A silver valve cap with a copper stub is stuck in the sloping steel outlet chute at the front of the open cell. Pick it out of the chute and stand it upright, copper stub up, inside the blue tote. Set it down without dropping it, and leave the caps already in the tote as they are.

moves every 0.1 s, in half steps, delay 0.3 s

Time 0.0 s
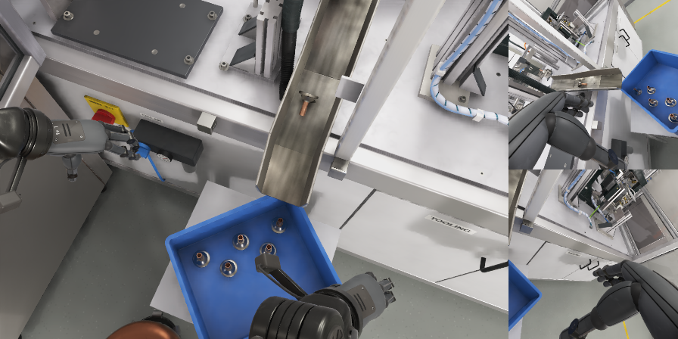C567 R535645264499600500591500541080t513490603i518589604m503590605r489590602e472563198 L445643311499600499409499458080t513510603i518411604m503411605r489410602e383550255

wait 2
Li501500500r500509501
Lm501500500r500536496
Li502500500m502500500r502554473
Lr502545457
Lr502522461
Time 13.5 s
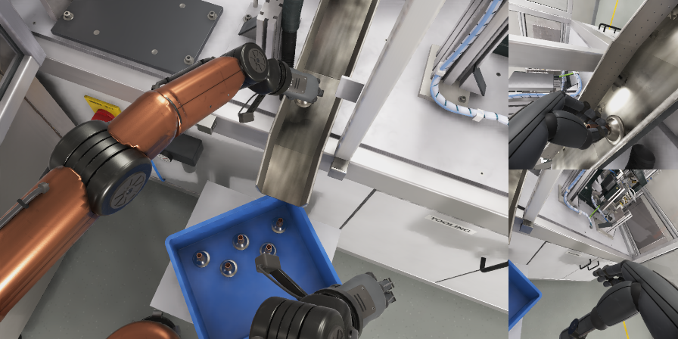C567 R535645264499600500591501541080t513490603i518589604m503590605r489590602e472563198 L530682370514587548402504522001t514467604i519457604m505449606r492466551e455617300

L498486493
L497486492499500504500t499492498m500508497r500499498
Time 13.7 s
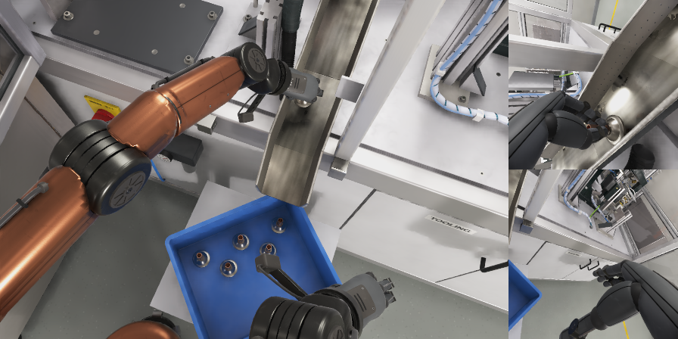C567 R535645264499600500591501541080t513490603i518589604m503590605r489590602e472563198 L529682370514587548402504522001t514467604i519457604m505449606r492466551e454617300

L497486492t498495498i500501500m500506497
L498490493501500503500t498494498m500507497
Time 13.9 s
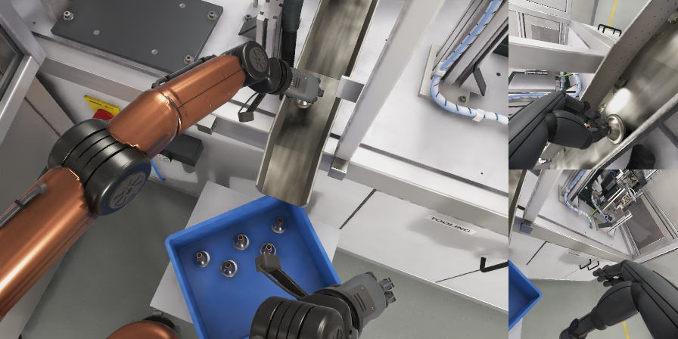C567 R535645264499600500591501541080t513490603i518589604m503590605r489590602e472563198 L529681370513587547402502522001t514467604i519457604m505449606r492466550e455616299

L500494496t498492497r500499499
L498496499499500502500t498491497m500507497
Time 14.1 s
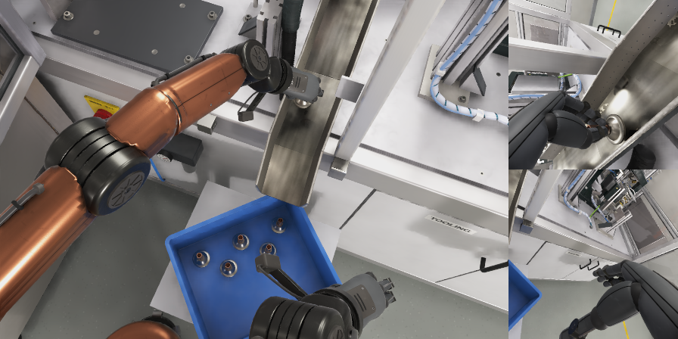C567 R535645264499600500591501541080t513490603i518589604m503590605r489590602e472563198 L529679369511588547402501522001t514467604i519457604m505449606r492466549e455614299

Lr500499499
hold
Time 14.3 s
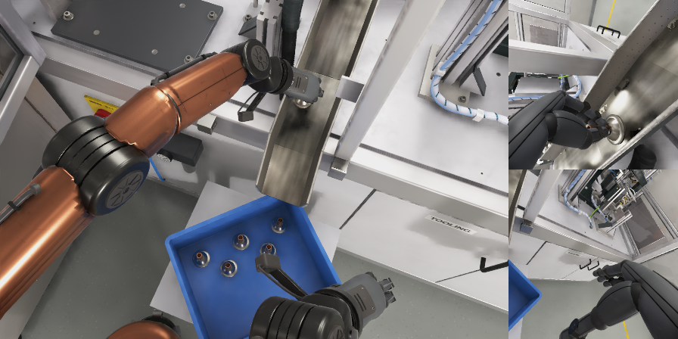C567 R535645264499600500591500541080t513490603i518589604m503590605r489590602e472563198 L529679368511587547402500522002t514468604i519457604m505449606r492465548e455612298

L501498498
hold
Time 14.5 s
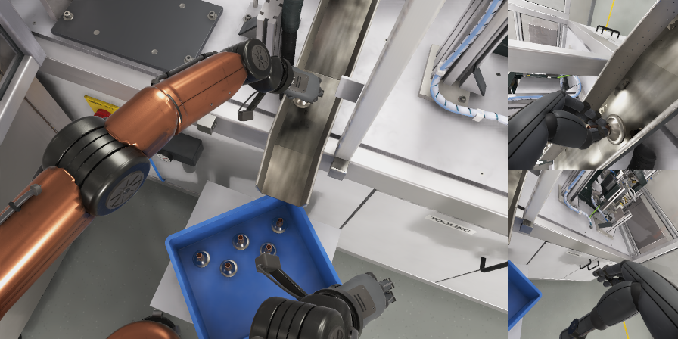C567 R535645264499600500591501541080t513490603i518589604m503590605r489590602e472563198 L529678368510588547402500522001t513467604i519457604m505449606r492464547e455612298

hold
L501498498
